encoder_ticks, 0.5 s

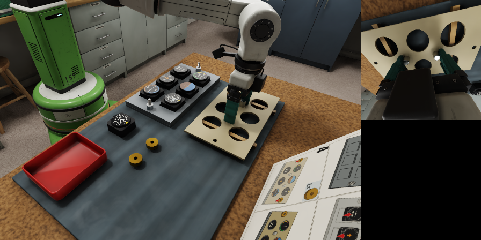R joints 44 68 -88 68 69 -83 29, 941 -163 41, 0 0 -100, -6 -100 0, 91. Torso joints 475. Camera 1037 -670 421, -35 66 -66, 87 50 4
2547,2819,1044,2825,2828,1100,2378,91,475

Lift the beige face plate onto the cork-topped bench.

2545,2817,1046,2819,2826,1101,2375,82,475
